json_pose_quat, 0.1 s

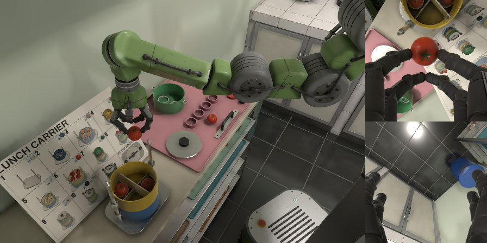R 409 -397 201, 0 0 -100, 42 91 0, 126, tips 18 -74 147, 18 74 147, -18 74 147, -18 -74 147. L 379 645 265, 2 3 -100, 42 91 3, 33, tips 19 22 147, 18 -26 147, -18 -7 141, -18 6 141. Base. Camera -171 815 859, 59 -37 -72, -53 -85 0
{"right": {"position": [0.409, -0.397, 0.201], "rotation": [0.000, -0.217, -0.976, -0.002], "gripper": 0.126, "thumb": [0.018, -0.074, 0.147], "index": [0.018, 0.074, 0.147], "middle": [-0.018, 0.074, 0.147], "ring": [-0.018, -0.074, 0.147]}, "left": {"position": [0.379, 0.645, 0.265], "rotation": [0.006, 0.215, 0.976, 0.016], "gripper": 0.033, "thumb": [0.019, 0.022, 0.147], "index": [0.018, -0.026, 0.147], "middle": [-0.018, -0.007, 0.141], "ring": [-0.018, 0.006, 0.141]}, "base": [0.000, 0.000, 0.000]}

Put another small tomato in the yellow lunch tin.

{"left": {"position": [0.352, 0.675, 0.253], "rotation": [0.004, 0.213, 0.977, 0.020], "gripper": 0.018, "thumb": [0.019, 0.006, 0.141], "index": [0.018, -0.003, 0.139], "middle": [-0.018, -0.003, 0.140], "ring": [-0.018, 0.004, 0.139]}}
